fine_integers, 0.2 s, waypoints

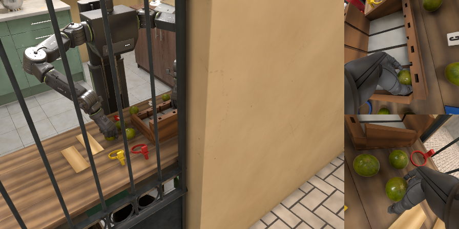R 528 -298 32, -22 -5 -97, 85 48 -22, 49, tips 13 -3 104, 12 81 105, 5 36 61, -8 34 54, -18 33 48. L 523 102 43, -17 30 -94, -47 81 35, 29, tips 12 -10 104, 13 -68 106, 5 -36 62, -8 -34 56, -18 -33 50. Base. Camera 1519 -639 841, -67 47 -57, 59 80 -3
52769,-29758,3164,-14970,-25592,2346,4877,1267,-297,10442,1240,8082,10534,540,3599,6119,-835,3364,5427,-1818,3349,4827,52332,10172,4283,7720,-29040,-5199,2946,1245,-1034,10449,1260,-6833,10556,539,-3648,6237,-834,-3371,5589,-1799,-3279,5045,0,0,0

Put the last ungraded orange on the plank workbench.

52769,-29758,3564,-14966,-25588,2353,4860,1275,-343,10438,1245,8058,10532,539,3618,6223,-838,3374,5518,-1841,3363,4890,52370,10102,4098,7867,-29027,-5017,1955,1245,-1934,10449,1260,-6033,10556,537,-3716,6092,-820,-3382,5511,-1767,-3328,5023,71,97,7
